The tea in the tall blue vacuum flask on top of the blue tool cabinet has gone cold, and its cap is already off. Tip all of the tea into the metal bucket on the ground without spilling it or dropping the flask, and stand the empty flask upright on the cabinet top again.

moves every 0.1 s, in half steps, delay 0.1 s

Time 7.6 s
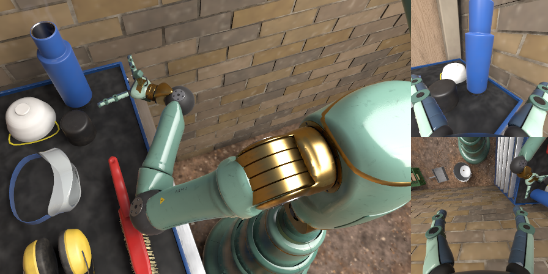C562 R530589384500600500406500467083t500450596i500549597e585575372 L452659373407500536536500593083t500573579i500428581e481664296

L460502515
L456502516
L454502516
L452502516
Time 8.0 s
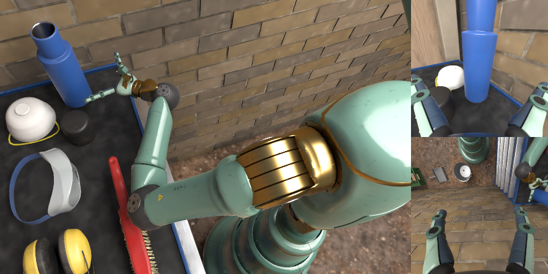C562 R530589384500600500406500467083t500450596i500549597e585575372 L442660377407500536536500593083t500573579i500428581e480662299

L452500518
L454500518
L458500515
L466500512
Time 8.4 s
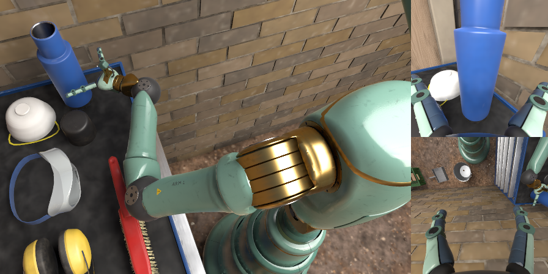C562 R530589384500600500406500467083t500450596i500549597e585575372 L431660381407500536536500593083t500573579i500428581e479661303

L473500509
L483500507
L489500504
hold
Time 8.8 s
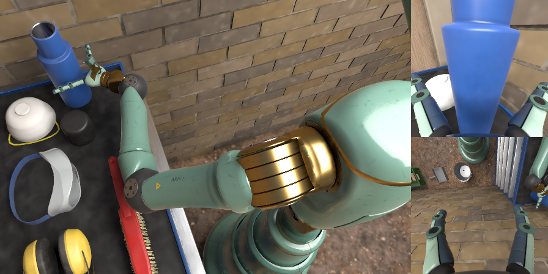C562 R530589384500600500406500467083t500450596i500549597e585575372 L425661383407500536536500593083t500573579i500428581e479660306

hold
hold
Lt500488510i500511508
hold
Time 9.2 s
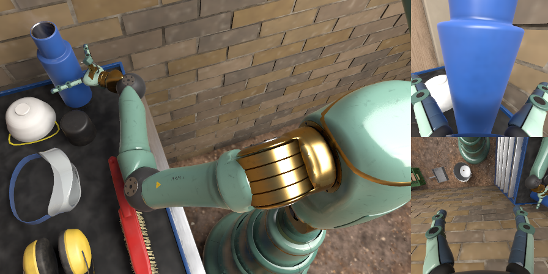C562 R530589384500600500406500467083t500450596i500549597e585575372 L425661383407500536536500593083t500571581i500430583e479660306

Li500510507
Lt500496503
Lt500494504i500505504
Li500503502
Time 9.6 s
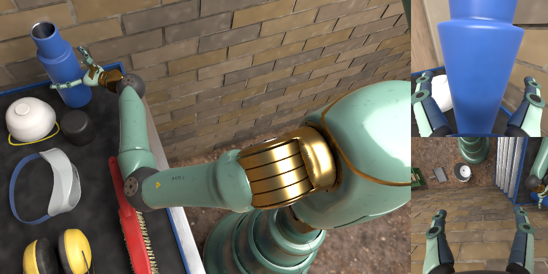C562 R530589384500600500406500467083t500450596i500549597e585575372 L425661383407500536536500593083t500560590i500440590e479660306

Lt500481509i500514507
Lt500495503i500505503
Lt500492503i500506503
Lt500485503i500528505
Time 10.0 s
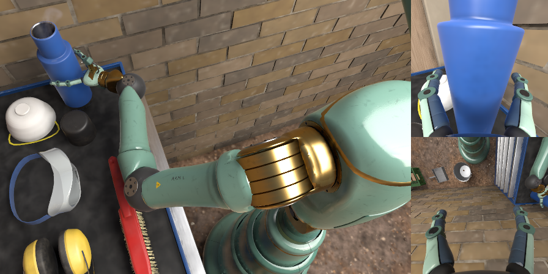C562 R530589384500600500406500467083t500450596i500549597e585575372 L425661383407500536536500593083t500549596i500448595e479660306

Lt500501500i500503502
Lt500503499i500501500
Lt500506498i500494498
Li500498499
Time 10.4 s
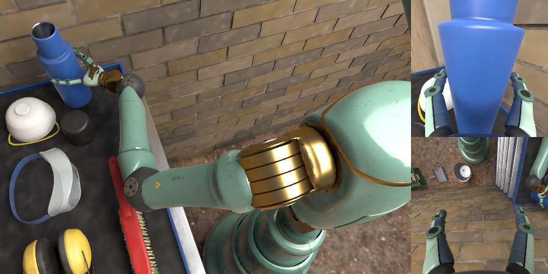C562 R530589384500600500406500467083t500450596i500549597e585575372 L425661383407500536536500593081t500547597i500455597e479660306

Lt500495500i500504500
Lt500494500i500505500
hold
Lt500491501i500514502
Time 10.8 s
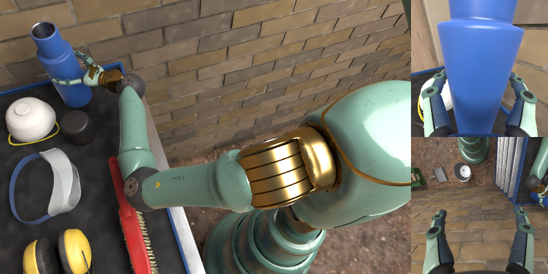C562 R530589384500600500406500467083t500450596i500549597e585575372 L425661383407500536536500593073t500541597i500458597e479660306

Lt500480501i500532499
Lt500472498i500544493
Lt500459490i500558476
Lt500459489i500559475
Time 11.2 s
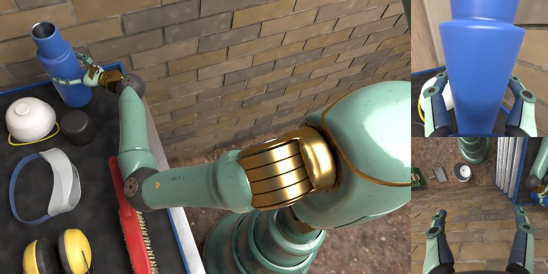C562 R530589384500600500406500467083t500450596i500549597e585575372 L425661383407500536536500593065t500537597i500461598e479660306

Lt500458486i500558471
hold
Li500559471
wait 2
L502492498
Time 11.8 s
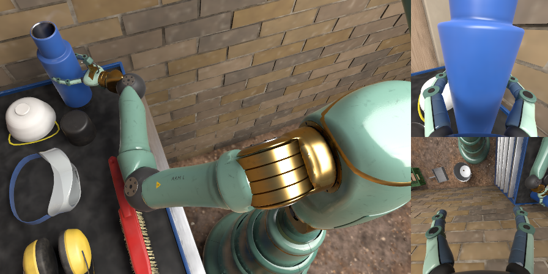C562 R530589384500600500406500467083t500450596i500549597e585575372 L425661383407500536536500593065t500536597i500461598e479660306

L502488498
L502480498
L502472498
L504466497
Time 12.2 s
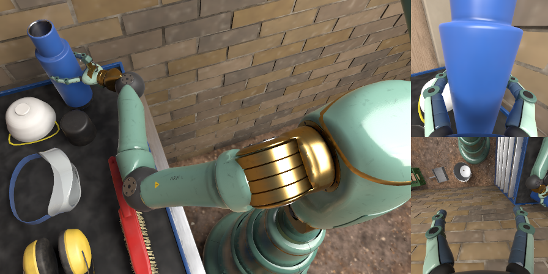C562 R529589384500600500406500467083t500450596i500549597e585575372 L424659383407501536536500593065t500537597i500461598e478659306

L506464497
L506464497
L504468499
L504476499
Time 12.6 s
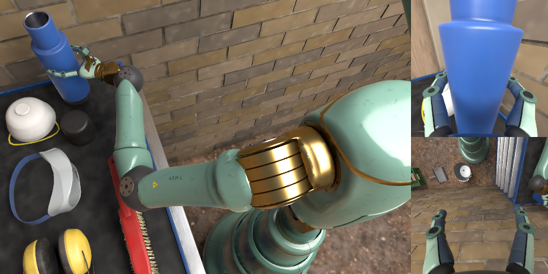C562 R530589384500600500406500467083t500450596i500549597e585575372 L425653383407500536536500593065t500536597i500461598e477658306

L504484497
L504490497
hold
hold
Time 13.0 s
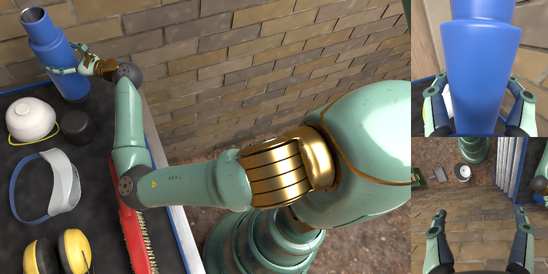C562 R530589384500600500406500467083t500450596i500549597e585575372 L425651383407500536536500593065t500536597i500461598e476657306

hold
L504500497
L502506498e499498504
L502514498
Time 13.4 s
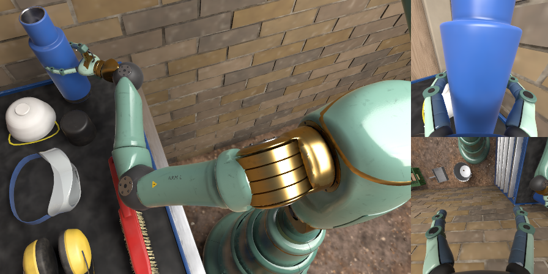C562 R530589384500600500406500467083t500450596i500549597e585575372 L425652383407500536536500593065t500537597i500461598e476657306

L502518498
L504524499
L504524499
L506518497
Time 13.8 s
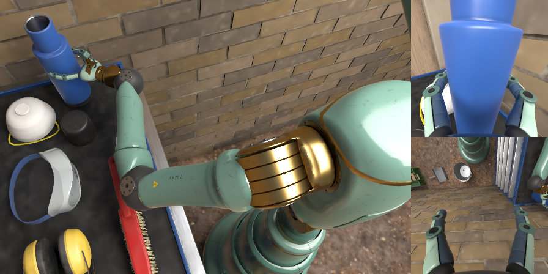C562 R530589384500600500406500467083t500450596i500549597e585575372 L424658383407500536536500593065t500537597i500461598e478659306

L505510495
L507502495
L510498496
L511498496
